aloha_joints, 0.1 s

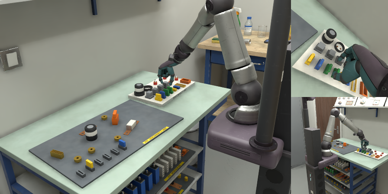R joints 2 22 -28 110 62 28 -76, 525 -149 88, 0 0 -100, 100 0 0, 22, tips 16 21 124, 15 73 125, 7 43 74, -10 40 66, -21 39 60. Torso joints 657. Base. Camera -256 1037 654, 56 -72 -41, -80 -60 -4
[0.031, 0.385, -0.487, 1.926, 1.086, 0.494, -1.324, 0.23, 0.016, 0.021, 0.124, 0.015, 0.073, 0.125, 0.007, 0.043, 0.074, -0.010, 0.040, 0.066, -0.021, 0.039, 0.060, 0.657, 0.000, 0.000, 0.000]

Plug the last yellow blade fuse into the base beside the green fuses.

[-0.173, 0.333, -0.526, 1.955, 0.938, 0.408, -1.055, 0.24, 0.016, 0.020, 0.124, 0.015, 0.074, 0.125, 0.007, 0.043, 0.073, -0.010, 0.040, 0.066, -0.021, 0.039, 0.060, 0.657, 0.000, 0.000, 0.000]
